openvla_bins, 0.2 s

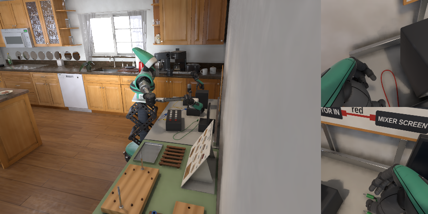R 376 30 1938, 17 58 80, 97 7 -25, 17, tips 15 31 124, 21 63 126, 4 63 125, -12 63 122, -28 65 109. L 472 -197 2402, -14 98 10, -98 -15 9, 28, tips 15 -17 124, 15 -76 126, 6 -43 74, -10 -40 66, -22 -40 59. Base. Camera 899, -3 -92 -38

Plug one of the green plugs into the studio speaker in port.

128 128 128 128 128 128 45 128 128 128 128 128 128 128 128 128 128 128 128 128 128 128 128 128 128 128 128 128 74 128 128 128 128 128 128 128 128 128 128 128 128 128 128 128 140 149 113
